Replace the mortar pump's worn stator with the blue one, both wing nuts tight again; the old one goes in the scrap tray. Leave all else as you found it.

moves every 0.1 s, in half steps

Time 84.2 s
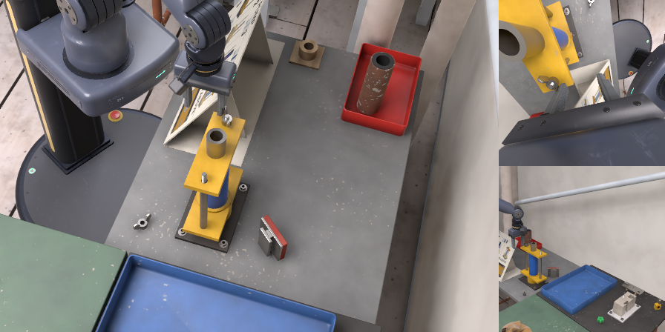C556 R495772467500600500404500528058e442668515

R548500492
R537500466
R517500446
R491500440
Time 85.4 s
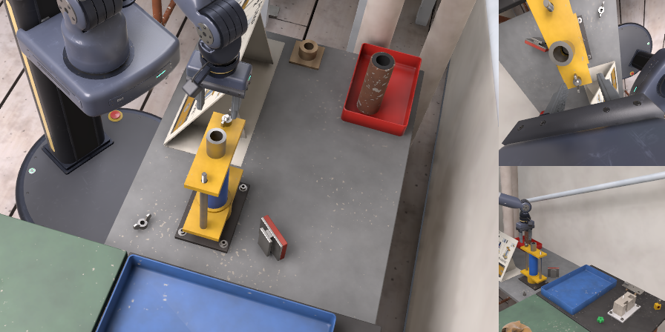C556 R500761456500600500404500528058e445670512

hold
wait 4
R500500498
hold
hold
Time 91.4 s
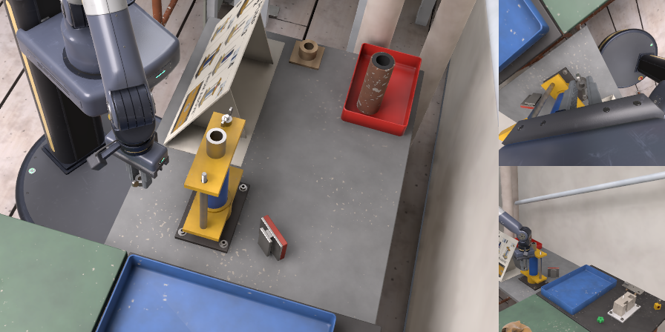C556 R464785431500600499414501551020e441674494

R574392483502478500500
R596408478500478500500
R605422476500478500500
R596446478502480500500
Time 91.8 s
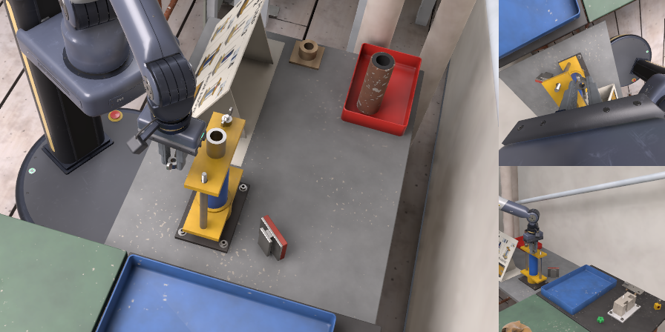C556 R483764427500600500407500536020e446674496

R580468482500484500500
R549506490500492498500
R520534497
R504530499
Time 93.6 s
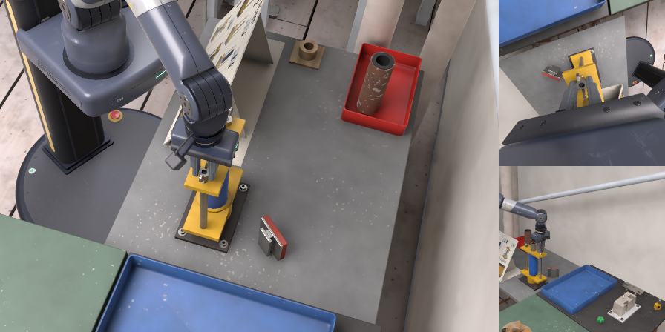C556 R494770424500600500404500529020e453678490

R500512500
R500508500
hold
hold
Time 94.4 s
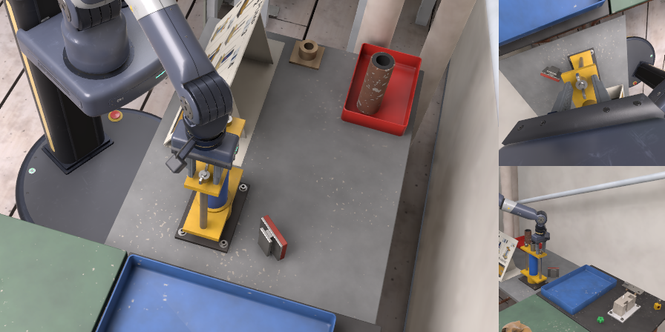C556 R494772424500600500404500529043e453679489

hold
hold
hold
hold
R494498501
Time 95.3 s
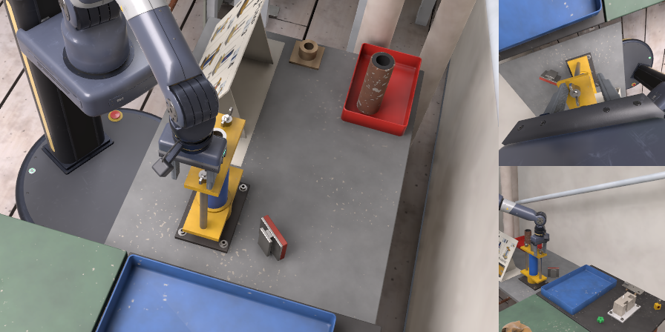C556 R488772421500600500404500529058e451678489

R451502496
R459498527
R474498552
R497498561
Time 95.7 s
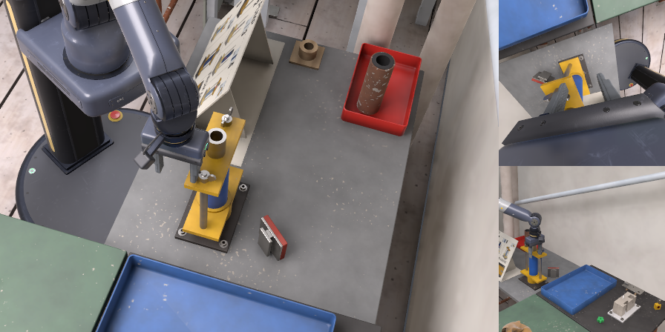C556 R481772427500600500404500529058e447675493

R525498558
R544500536
R550500504
R541500473
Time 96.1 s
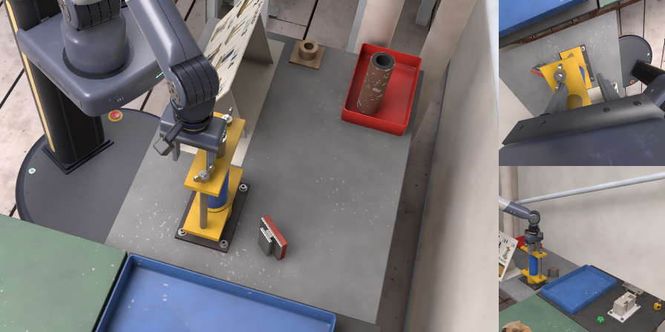C556 R490772432500600500404499529057e449675496

R522500449
R498500441
R470500446
R453498468
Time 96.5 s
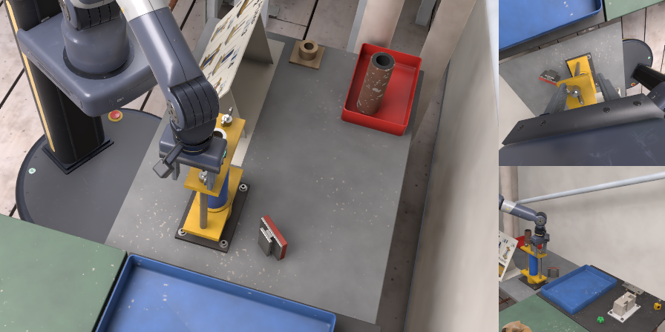C556 R488772421500600501404500528058e451678489

R446500499
R458500531
R479498555
R503498561
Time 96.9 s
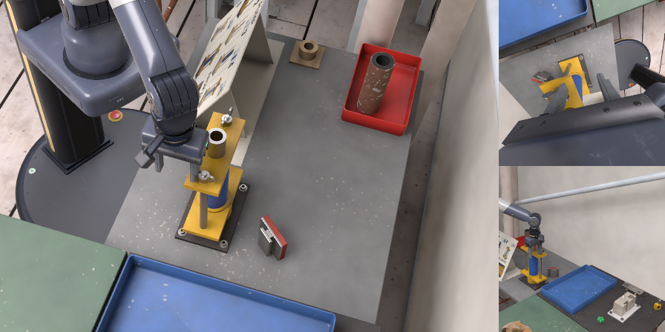C556 R481772427500600500404500529058e447675493

R528498555
R545500532
R551500498
R539500467
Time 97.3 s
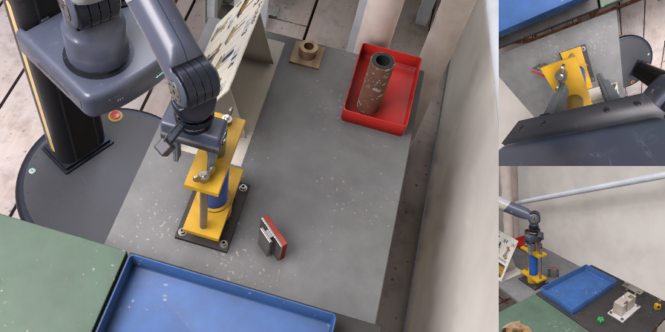C556 R490772431500600500404500529057e449675496

R517500446
R491500440
R466500449
R450500473
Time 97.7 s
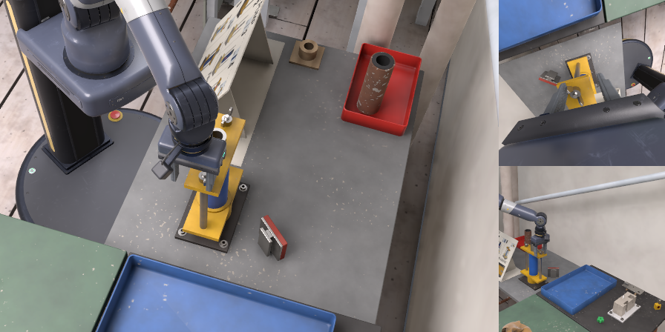C556 R488772420500600501404500528058e451678488

R446500507
R459498535
R482498558
R509498562
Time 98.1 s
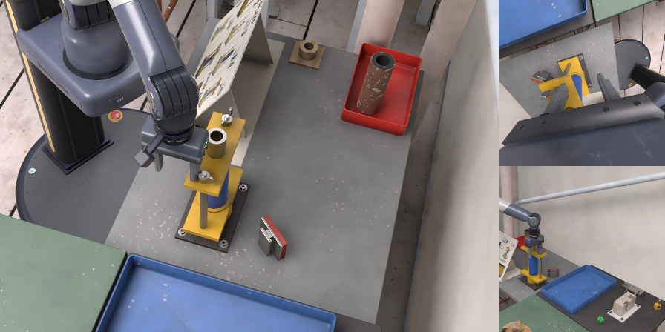C556 R481772428500600500404500529058e447675494

R534500553
R548500525
R549498492
R536498462
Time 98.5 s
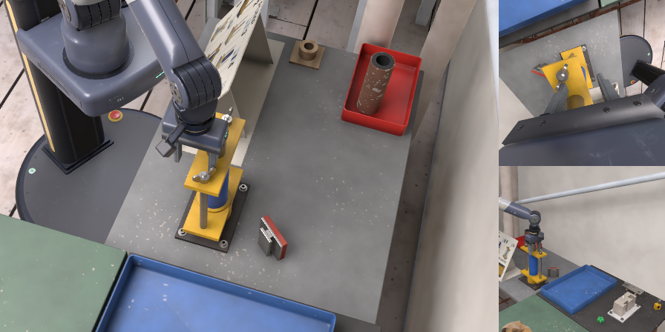C556 R491772431499600500404499529057e449675495

R513500443
R485500442
R461500452
R450500480
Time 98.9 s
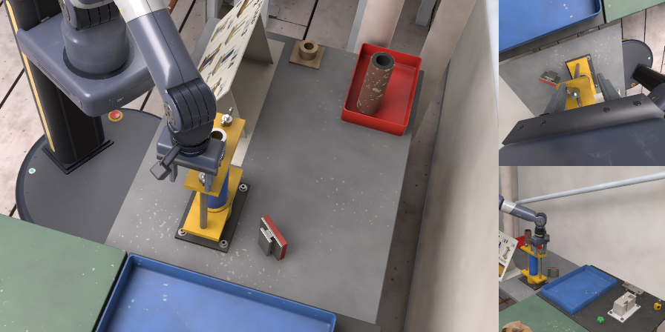C556 R487772420500600501404500528058e451678488

R450500513
R465498540
R486498561
R513500561
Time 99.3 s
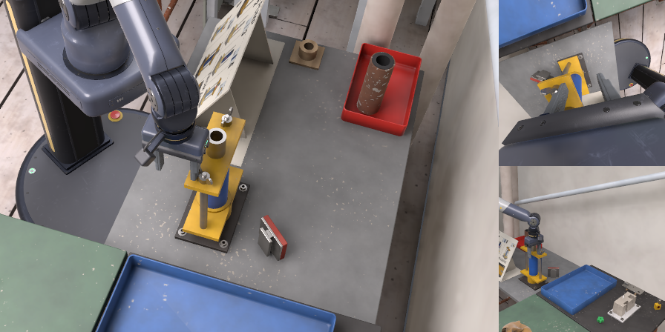C556 R482772429500600500404500529058e447675494

R537500548
R548500519
R548500484
R533500459
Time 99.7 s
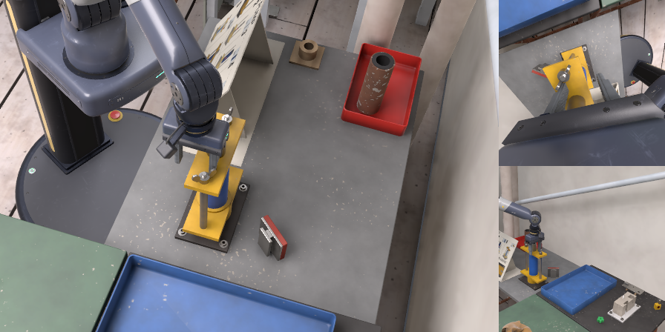C556 R491772430500600500404499529057e450675495

R508500442
R480498443
R456498457
R467500477
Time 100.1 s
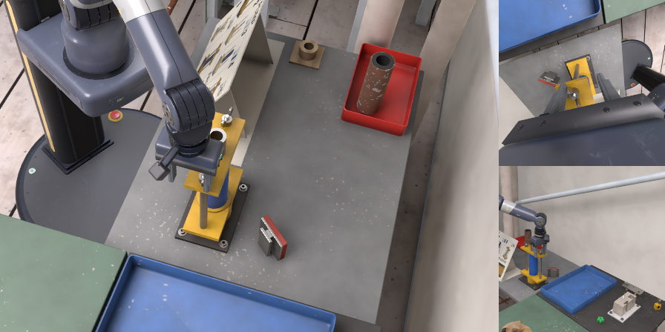C556 R487772420500600501404500528058e451678488

R505500503
R533500518
R543500524
R533500518
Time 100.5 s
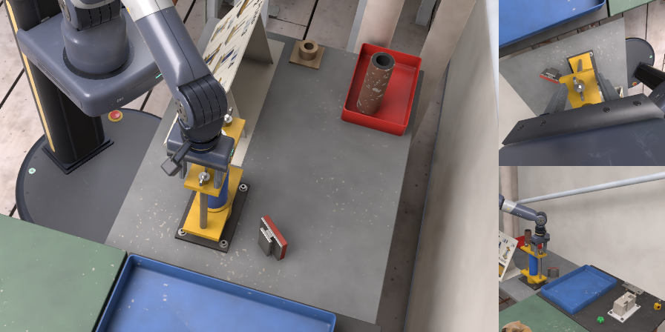C556 R494773424500600500404500529058e453679489

R516500508
hold
hold
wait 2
R499498502500500498460
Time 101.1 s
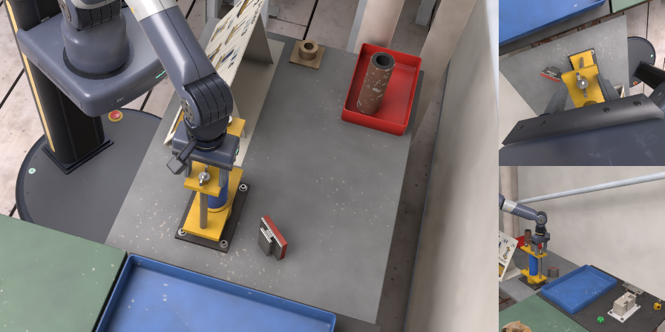C556 R495773424500600500404500529058e454679489

R499498502500500498460
R498498500500500500460
R498500500500500500460
R498500500500500500461
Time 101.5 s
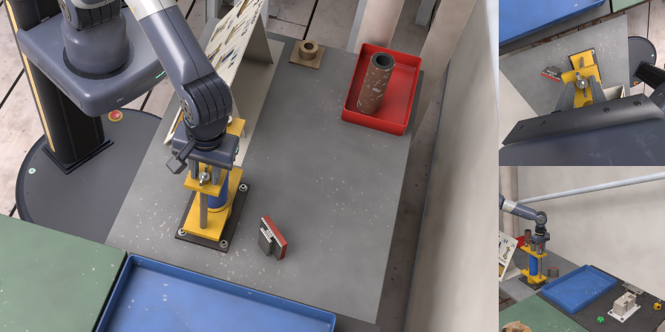C556 R495773424501600500404500529026e453679489

hold
hold
hold
R500498500500516500500
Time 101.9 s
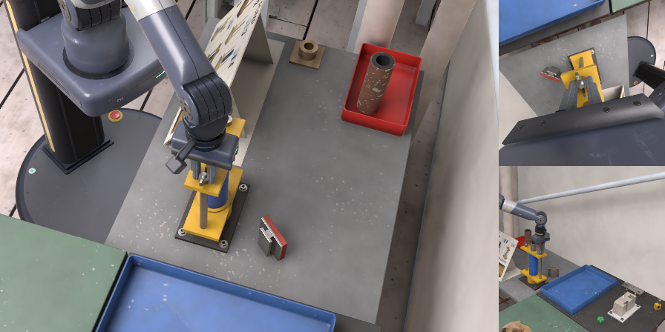C556 R494773424500600500405500530020e453679489

R500498500500546500500
R500498500500566500500
R500498500498574500500
R498498500498574500500
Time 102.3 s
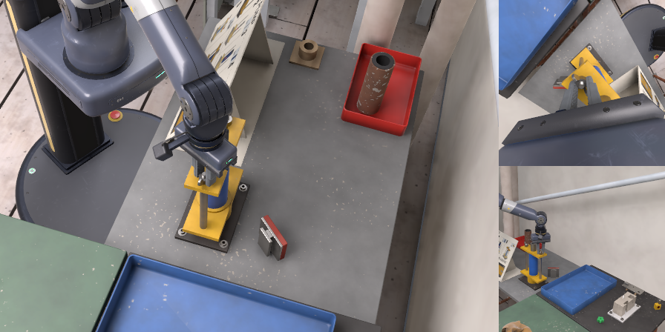C556 R495773424500600500430500571019e453679489

R498498500500574500500
R499498502502574500500
R499498502500574500500
R497498503500566502500
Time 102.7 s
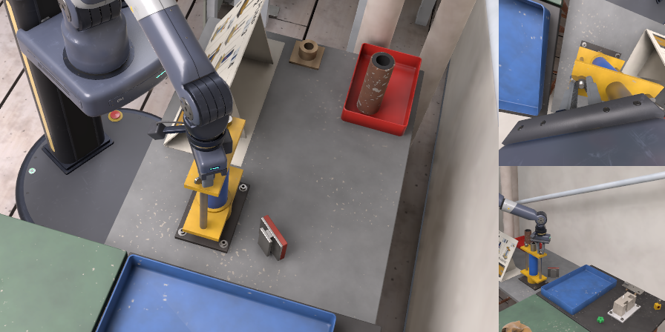C556 R495773424500600499476501597019e453679489

R497498503502546501500
R497498503502532500500
R499498504502528500500
R499498502500496500500
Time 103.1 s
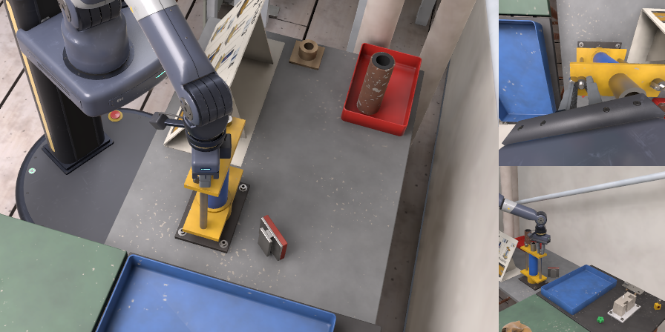C556 R495773424500600499496501600020e453679489

hold
hold
hold
hold
R499498502500500500514
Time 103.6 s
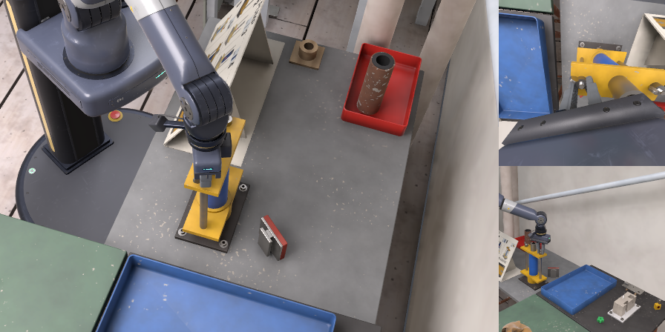C556 R495773424500600499490501599020e453679489

hold
hold
hold
R498494500
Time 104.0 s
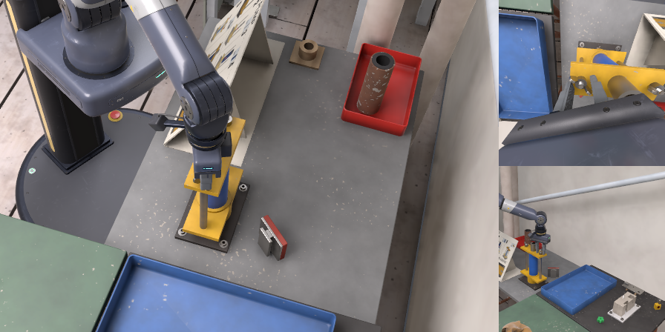C556 R495773424500600499490501599033e453678489

R498470500
R499440502500496500512
R504418516500486500500
R509414537502472500500
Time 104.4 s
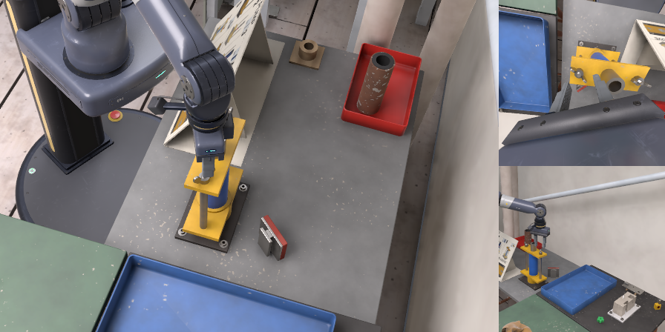C556 R495759426500600499482501598045e451676493

R517436562502454500500
R522468581500442500500
R528490602500436502500
R530500612502434501500
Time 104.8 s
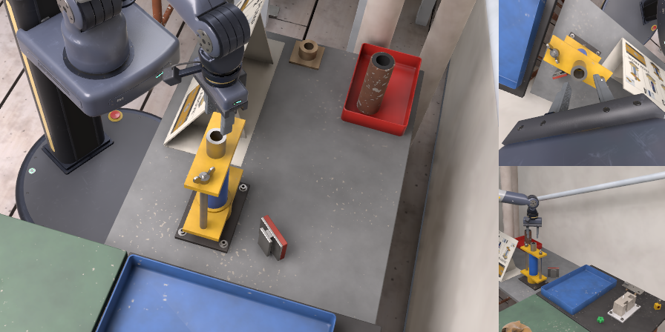C556 R501753446500600500442500581045e448671505

R526518595502444500500
R517540566502458500500
R509562537502470500500
R504574516500482500500
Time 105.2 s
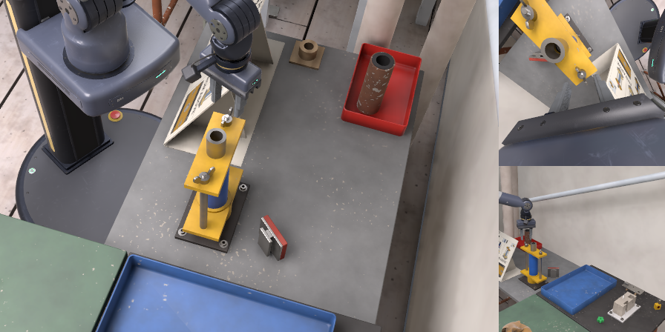C556 R505763458499600500420499561045e447670511

R501570506500492500500
R499554502
R498528500
R498508500500500498500
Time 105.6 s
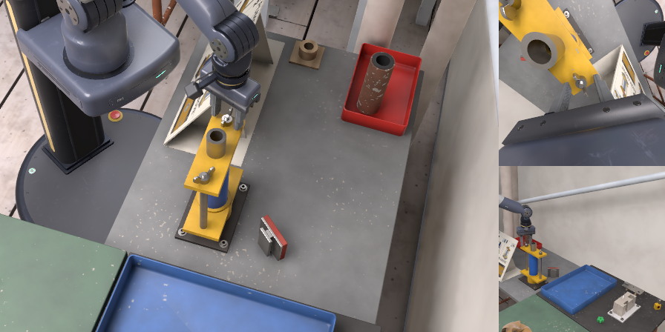C556 R505773459499600500419499559045e451671508

hold
hold
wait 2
R498498499
R499498496
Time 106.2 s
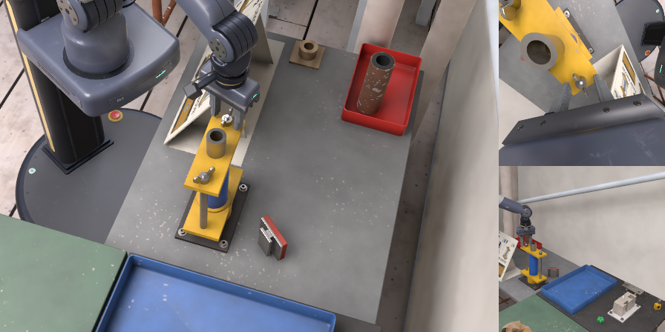C556 R505772459500600500419500559045e450671508

hold
hold
hold
R498500500500500500460
R498500500500500500460
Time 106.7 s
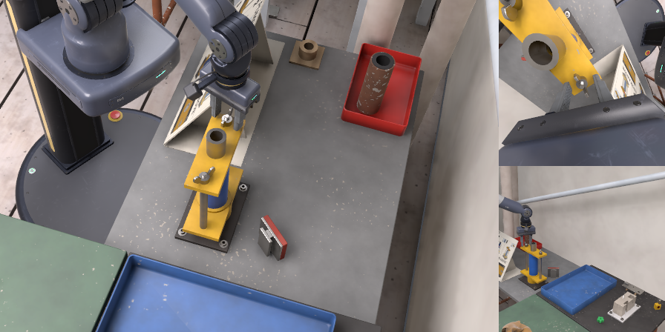C556 R505772458500600500419500559039e450671508

R498500500500500500461
hold
R498498500
hold
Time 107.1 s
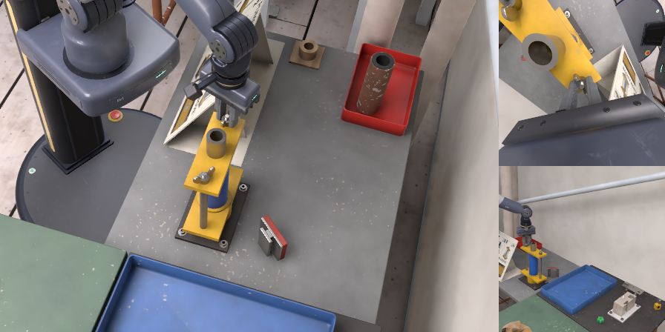C556 R505773458500600500419500559020e450671508

R498498500500516500500
R498498500500546500500
R498498500500566500500
R498498500500574500500
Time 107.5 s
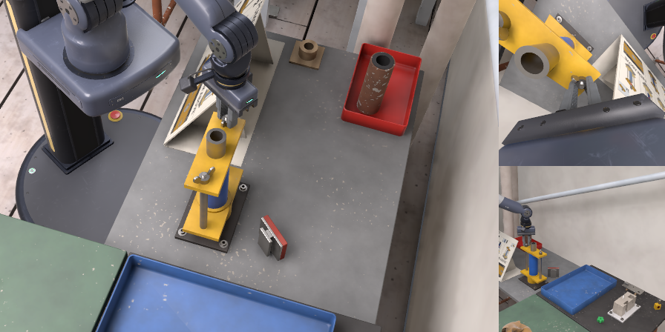C556 R505773458500600500439500579019e450671508

R498498500500576500500
R498498500500576502500
R499498502500566502500
R499498502500546500500
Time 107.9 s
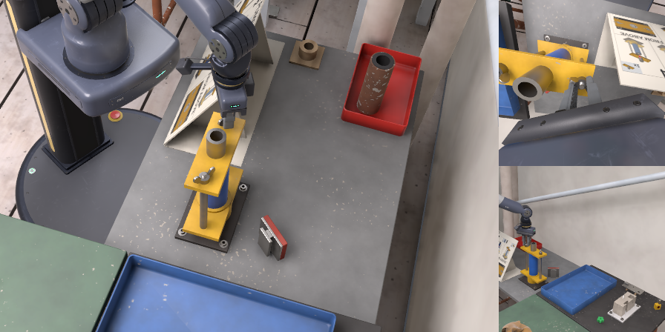C556 R505773458500600500485500599020e450671508

R498500500500486500500
hold
hold
hold
hold
